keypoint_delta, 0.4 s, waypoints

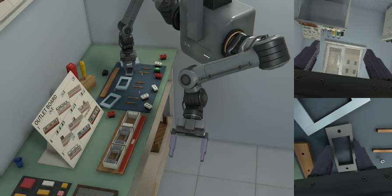R -201 1375 2042, 0 100 -1, 100 0 -7, 45. L 67 983 921, -22 50 -84, 97 0 -25, 94. Base. Camera 1403, -4 62 78, 100 7 0

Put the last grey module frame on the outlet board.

R500471500510500499491500501 L500500500 B500500500
